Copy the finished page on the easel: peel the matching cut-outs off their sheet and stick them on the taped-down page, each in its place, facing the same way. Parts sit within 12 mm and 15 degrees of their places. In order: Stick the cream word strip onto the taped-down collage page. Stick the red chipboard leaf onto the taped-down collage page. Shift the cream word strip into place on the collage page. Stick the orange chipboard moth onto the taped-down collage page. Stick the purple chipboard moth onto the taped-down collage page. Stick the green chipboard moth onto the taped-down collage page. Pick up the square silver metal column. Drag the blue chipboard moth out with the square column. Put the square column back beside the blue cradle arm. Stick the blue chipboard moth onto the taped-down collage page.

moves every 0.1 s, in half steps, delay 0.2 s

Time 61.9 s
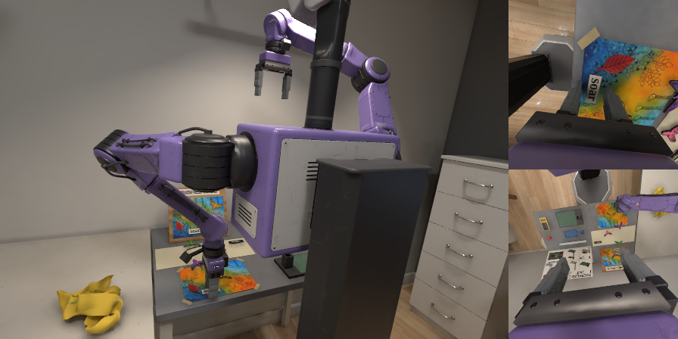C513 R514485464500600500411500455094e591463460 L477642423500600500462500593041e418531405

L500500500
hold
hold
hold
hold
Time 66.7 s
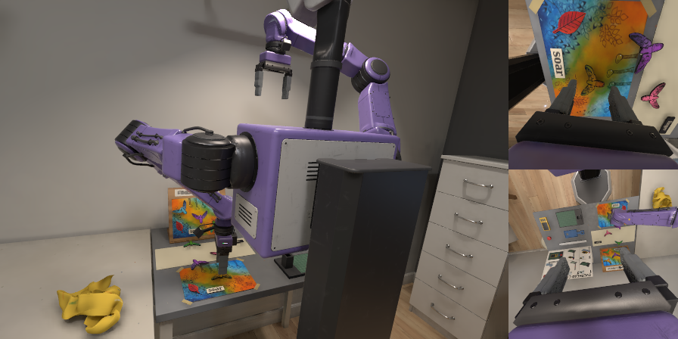C513 R514485464500600500411500455094e591463460 L482633445500600500476500597060e425524416

hold
hold
L499516498
L499534498
L499548498e505534506
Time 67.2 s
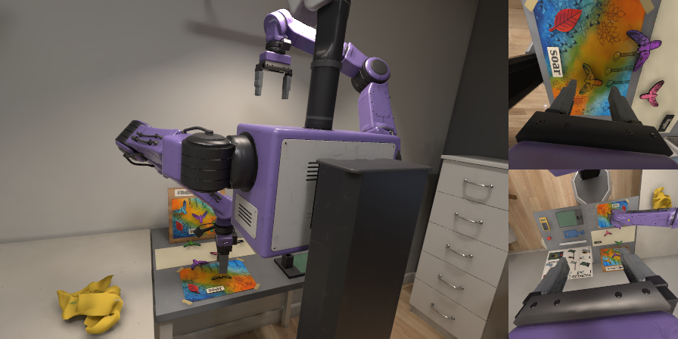C513 R514485464500600500411500455094e591463460 L483634445500600500476500597060e425525416

L500550500e508542506
L500538500e507532505
L500522500
hold
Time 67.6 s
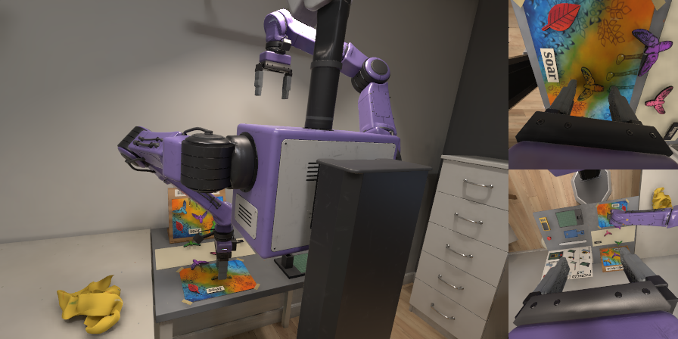C513 R514485464500600500411500455094e591463459 L482641445500600500476500597060e426530417

L499504498500502500469
hold
hold
L500500497
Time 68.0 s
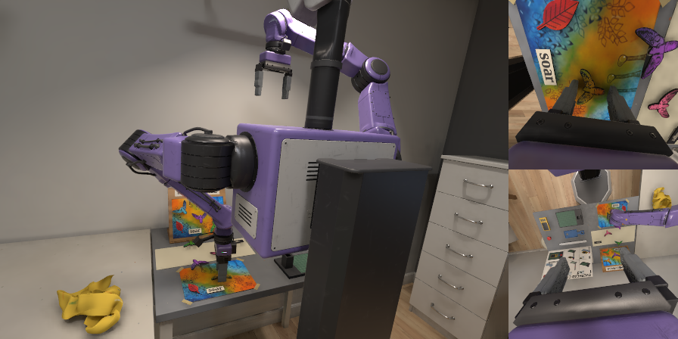C513 R514485464500600500411500455094e591463460 L482642445500600500477500597038e426531417

hold
hold
hold
L501482502500498500500
L501466502500494500500
